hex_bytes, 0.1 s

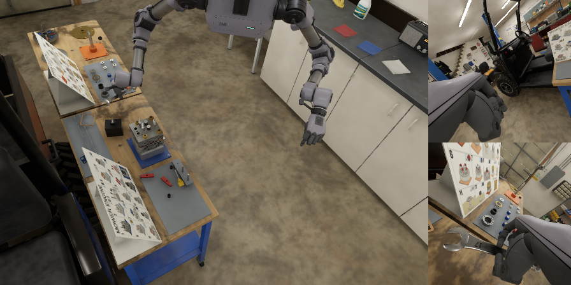R -428 1177 1221, 1 100 -1, -48 1 87, 3, tips 14 32 110, 22 55 108, 5 45 63, -12 42 56, -28 40 51. L 482 986 796, -18 94 -31, 19 34 92, 0, tips 21 -44 80, 20 -47 125, 5 -44 74, -11 -40 66, -27 -37 60. Base. Camera 1256, 7 78 62, 100 -9 0

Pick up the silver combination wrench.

80B7E17F48027F675EFFF800800800800800800800800800800800800800800800800800800800800800FFF800800800800800800800800800800800800800800800800800800
